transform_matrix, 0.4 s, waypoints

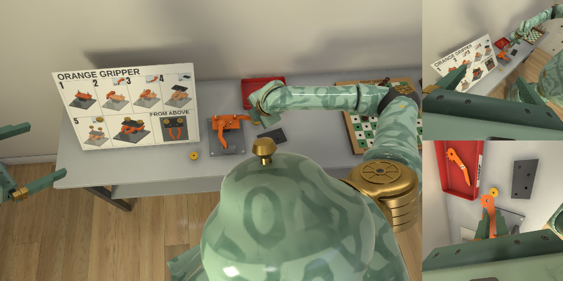R 426 -270 111, 26 0 -96, -96 -4 -26, 14. L 423 267 466, 27 -77 -57, -96 -24 -13, 110. Base. Camera 97 67 993, 34 -17 -93, -47 -88 -1
right matrix: 0.035 -0.964 0.263 0.426 -0.999 -0.037 -0.003 -0.270 0.013 -0.263 -0.965 0.111; gripper: 0.014
left matrix: 0.039 -0.961 0.273 0.423 -0.587 -0.243 -0.772 0.267 0.808 -0.130 -0.574 0.466; gripper: 0.110
base: 0.000 0.000 0.000

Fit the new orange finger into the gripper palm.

right matrix: 0.643 -0.712 0.280 0.428 -0.730 -0.681 -0.054 -0.224 0.230 -0.170 -0.958 0.111; gripper: 0.007
left matrix: 0.039 -0.961 0.273 0.423 -0.587 -0.243 -0.772 0.267 0.809 -0.130 -0.574 0.466
